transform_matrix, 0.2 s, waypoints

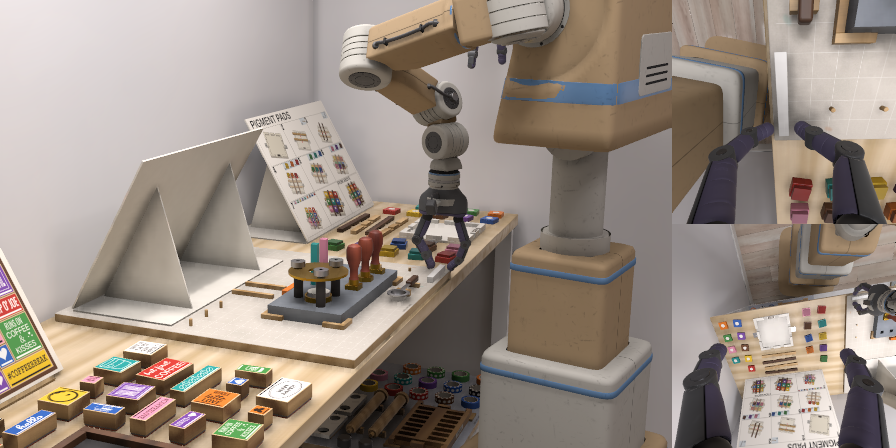R 287 -197 401, 0 0 -100, 0 100 0, 126, tips 0 -74 146, 0 74 147. L 233 87 34, 0 0 -100, 97 22 0, 22, tips 0 20 146, 0 -19 146. Base. Camera -598 1701 540, 54 -81 -23, -83 -56 1
right matrix: -1.000 0.002 -0.002 0.287 0.002 1.000 0.001 -0.197 0.002 0.001 -1.000 0.401; gripper: 0.126; thumb: 0.000 -0.074 0.146; index: 0.000 0.074 0.147
left matrix: -0.224 0.975 0.000 0.233 0.975 0.224 0.000 0.087 0.000 0.000 -1.000 0.034; gripper: 0.022; thumb: 0.000 0.020 0.146; index: 0.000 -0.019 0.146
base: 0.000 0.000 0.000

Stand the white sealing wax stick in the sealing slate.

right matrix: -1.000 0.002 -0.002 0.287 0.002 1.000 0.000 -0.197 0.002 0.000 -1.000 0.401
left matrix: -0.224 0.974 0.002 0.232 0.974 0.224 -0.001 0.086 -0.001 0.002 -1.000 0.030; gripper: 0.023; index: 0.000 -0.020 0.146
